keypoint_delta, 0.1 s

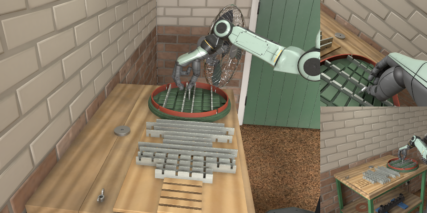R 100 448 1096, -7 100 -4, -99 -7 14, 10, tips 19 41 148, 31 71 149, 8 71 149, -13 48 78. Base. Camera 514, 0 44 90, 100 1 0

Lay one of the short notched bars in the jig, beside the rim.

R497489496510500501501501502t500499500i500500500m499500500r500500500 B500500500
